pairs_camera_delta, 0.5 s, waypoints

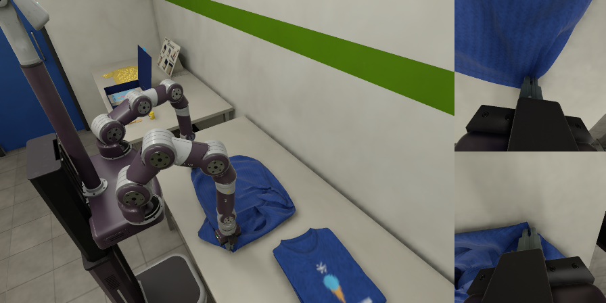R 8 400 1128, 5 78 63, -86 35 -36, 4. L -195 89 1533, 5 78 63, -89 32 -33, 3. Base. Camera 1034, -5 -78 -63

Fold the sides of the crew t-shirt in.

R: position x=+16 y=-53 z=-31 rotation rx=+3.2 ry=+2.9 rz=-4.3 grip=-4 | L: position x=+1 y=-51 z=-34 rotation rx=+2.9 ry=+2.6 rz=-5.0 grip=+2 | base forward=+0 left=+0 turn_left=+0.0
